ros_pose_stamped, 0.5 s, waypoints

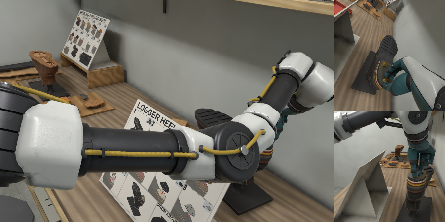R 464 -640 239, 0 0 -100, 92 39 0, 10, tips 15 34 124, 24 59 125, 6 57 125, -10 42 56, -22 42 51. Base. Camera -267 -396 658, 90 4 -44, 7 -100 4
pose: {position: {x: 0.4640, y: -0.6399, z: 0.2386}, orientation: {x: -0.551, y: -0.834, z: -0.001, w: 0.000}}
gripper: {position: 0.0098}
thumb: {thumb_x: 0.0148, thumb_y: 0.0336, thumb_z: 0.1242}
index: {index_x: 0.0237, index_y: 0.0594, index_z: 0.1252}
middle: {middle_x: 0.0059, middle_y: 0.0575, middle_z: 0.1250}
ring: {ring_x: -0.0104, ring_y: 0.0423, ring_z: 0.0560}
little: {little_x: -0.0221, little_y: 0.0420, little_z: 0.0509}
base: {forward: 0.0000, left: 0.0000, turn_left: 0.000}

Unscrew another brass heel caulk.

pose: {position: {x: 0.4639, y: -0.6395, z: 0.2384}, orientation: {x: -0.629, y: -0.778, z: -0.001, w: 0.001}}
gripper: {position: 0.0086}
thumb: {thumb_x: 0.0146, thumb_y: 0.0323, thumb_z: 0.1239}
index: {index_x: 0.0238, index_y: 0.0601, index_z: 0.1252}
middle: {middle_x: 0.0059, middle_y: 0.0586, middle_z: 0.1251}
ring: {ring_x: -0.0106, ring_y: 0.0426, ring_z: 0.0558}
little: {little_x: -0.0216, little_y: 0.0420, little_z: 0.0507}
base: {forward: -0.0002, left: -0.0002, turn_left: 0.000}
